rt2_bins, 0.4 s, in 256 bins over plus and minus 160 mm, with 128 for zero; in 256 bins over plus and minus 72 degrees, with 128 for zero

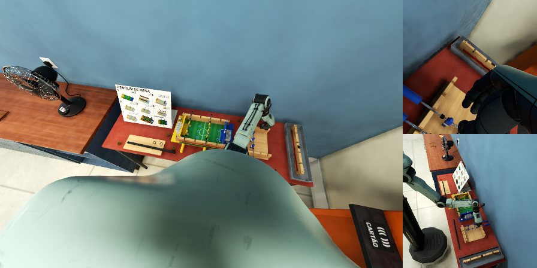R 689 -187 168, -3 17 -98, 16 -97 -17, 23, tips 20 35 149, 31 77 150, 8 77 150, -13 48 80. Base. Head 20 62. Camera 90 22 964, 44 16 -88, 34 -94 0

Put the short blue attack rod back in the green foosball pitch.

0 128 128 101 128 128 128 205 128 128 128 128 128 128 128 128 128 128 128 128 128 128 128 128 128
